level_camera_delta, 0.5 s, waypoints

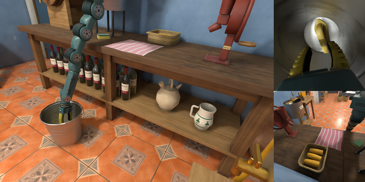R -499 844 883, -7 98 -19, 51 20 84, 53. Base. Camera 980, 3 51 86, 100 -7 0

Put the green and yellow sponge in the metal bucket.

R500379500500500500499 B500500500
